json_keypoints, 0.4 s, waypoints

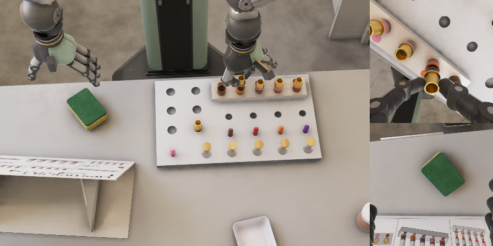R 450 -251 1076, 0 0 -100, 0 100 0, 126, tips 0 -75 145, 23 74 147, 0 74 147, -23 74 147. L 428 166 997, -3 4 -100, 58 -81 -5, 13, tips 0 17 144, 23 -86 141, 0 -14 146, -23 -92 138. Base. Camera 1197 31 2255, -46 0 -89, 3 100 -2
{"right": {"points": [450.3, -250.7, 1196.3, 450.2, -323.8, 1076.3, 450.1, -177.7, 1076.3], "thumb": [0.0, -75.3, 145.1], "index": [23.0, 73.6, 146.7], "middle": [0.0, 73.6, 146.7], "ring": [-23.0, 73.6, 146.7]}, "left": {"points": [430.8, 161.1, 1117.2, 437.1, 153.1, 996.5, 418.1, 179.4, 998.2], "thumb": [0.0, 16.5, 144.4], "index": [23.0, -85.6, 141.0], "middle": [0.0, -13.7, 146.0], "ring": [-23.0, -91.9, 138.0]}, "base": [0.0, 0.0, 0.000]}

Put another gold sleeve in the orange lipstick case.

{"right": {"points": [450.2, -250.7, 1196.4, 450.3, -323.7, 1076.4, 450.1, -177.6, 1076.4]}, "left": {"points": [431.4, 161.7, 1111.1, 434.0, 158.8, 990.8, 422.3, 175.0, 991.8], "thumb": [0.0, 12.5, 142.8], "index": [23.0, -85.2, 141.2], "middle": [0.0, -7.7, 143.8], "ring": [-23.0, -93.1, 137.4]}}
